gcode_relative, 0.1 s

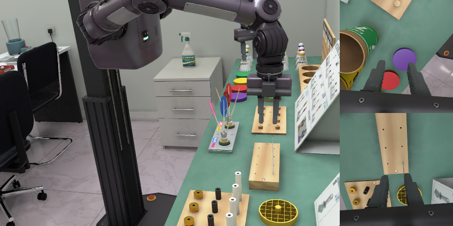R 603 -263 191, -3 -2 -100, 99 14 -3, 24. L 425 308 206, 0 0 -100, -81 -59 0, 36. Camera 771 -1191 618, -41 83 -38, 91 40 -11

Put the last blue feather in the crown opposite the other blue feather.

T1 G91 G1 X3.7 Y-5.5 Z-7.4 A0.2 B-0.2 C0.2 S24.5
T2 G91 G1 X0.4 Y-0.4 Z-0.1
